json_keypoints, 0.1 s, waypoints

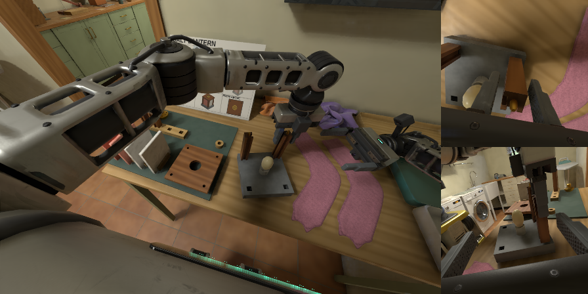R 437 -236 142, -28 96 -1, 96 28 0, 110. L 456 -102 121, 0 0 -100, 29 -96 0, 40. Base. Head 14 52. Camera 113 18 470, 60 15 -79, 24 -97 0
{"right": {"points": [471.4, -351.2, 142.8, 374.9, -254.7, 142.0, 499.6, -217.7, 141.9]}, "left": {"points": [455.7, -102.2, 241.0, 464.6, -130.6, 120.9, 447.1, -72.8, 121.2]}, "base": [0.0, 0.0, 0.000], "head": [0.245, 0.906]}

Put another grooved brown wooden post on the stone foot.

{"right": {"points": [472.0, -351.2, 142.3, 375.6, -254.6, 141.4, 500.2, -217.6, 141.4]}, "left": {"points": [455.9, -102.0, 257.3, 464.3, -130.9, 137.3, 447.6, -72.9, 137.4]}, "base": [-0.5, 0.0, 0.000], "head": [0.237, 0.903]}
